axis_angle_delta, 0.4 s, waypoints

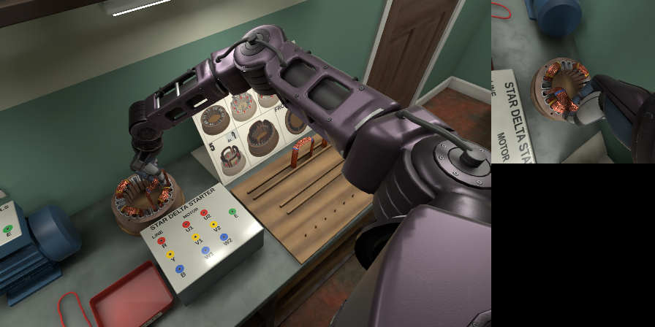R 569 -234 128, -33 -10 -94, 93 14 -34, 2, tips 13 25 105, 14 43 106, 6 37 58, -8 35 51, -18 33 47. Base. Camera 161 58 674, 32 -59 -74, -90 -43 -4

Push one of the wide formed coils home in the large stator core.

position: -0.1 -0.1 -0.4; rotation: 0.31 -0.77 -0.56 0.3; gripper: 0.0; thumb: 0.0 0.7 -0.2; index: 0.1 -0.3 -0.2; middle: 0.0 0.0 0.1; ring: 0.0 0.0 0.0; little: 0.0 0.0 0.1
base: 0.0 0.0 0.0
